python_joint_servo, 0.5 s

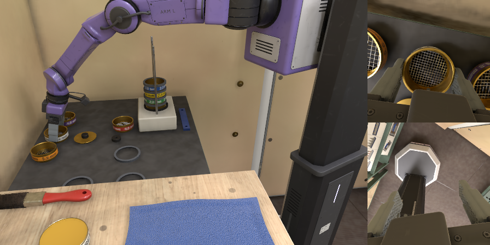R joints 154 31 56 136 -23 -74 77, 290 -80 1126, 0 0 -100, 34 -94 0, 94. L joints 92 52 8 45 -14 -40 45, 462 702 809, 9 23 -97, 93 -37 0, 77. Torso joints 826. Base. Camera -528 729 1339, 76 -42 -49, -48 -88 -1
right.servo_j([2.694, 0.538, 0.976, 2.376, -0.409, -1.284, 1.343])
right.gripper.move(0.094)
left.servo_j([1.606, 0.907, 0.145, 0.789, -0.244, -0.703, 0.782])
left.gripper.move(0.077)
torso.move(0.826)
base.move(0.000, 0.000, 0.000)

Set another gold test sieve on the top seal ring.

right.servo_j([2.696, 0.540, 0.976, 2.376, -0.407, -1.286, 1.343])
left.servo_j([2.063, 0.863, -0.154, 1.200, -0.419, -0.639, 0.965])
left.gripper.move(0.066)
